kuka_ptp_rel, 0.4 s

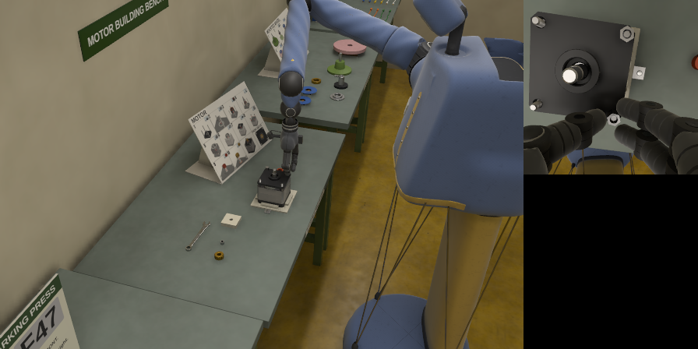R joints 109 30 -121 130 -64 -1 -79, 559 -107 131, 0 0 -100, -11 -99 0, 9, tips 0 -16 177, 15 15 178, -15 15 178. Torso joints 752. Base. Camera 417 1676 1319, 11 -82 -56, -99 -14 0

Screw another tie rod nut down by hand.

PTP_REL {A1 1.34, A2 -0.55, A3 -1.63, A4 0.35, A5 1.63, A6 0.32, A7 -40.34}
GRIP(9.5)
SET_torso({t1 -1.2})
